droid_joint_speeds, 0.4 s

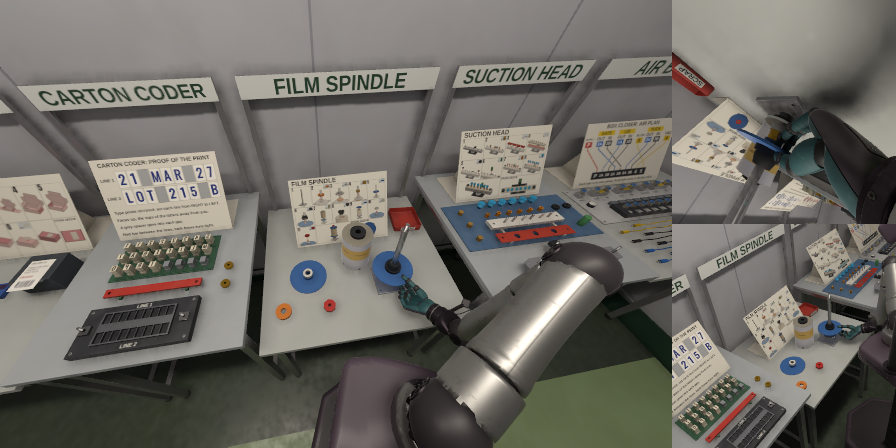R joints 39 71 7 119 99 66 -10, 459 21 86, 64 71 31, 20 24 -95, 1, tips 15 37 124, 24 53 125, 6 53 125, -9 41 58, -21 40 52. Torso joints 662. Base. Head 13 48. Camera 19 170 827, 65 15 -74, 22 -98 0

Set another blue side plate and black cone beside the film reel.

[0.09, 0.18, 0.05, -0.12, -0.13, 0.23, -0.04, 1.00, 0.000, 0.000, 0.000, 0.000, 0.000, 0.000, 0.000, 0.000, 0.000, -0.002, 0.002, -0.002, -0.001, 0.002, -0.002, 0.000, 0.000, 0.000, 0.000, 0.00, 0.00]
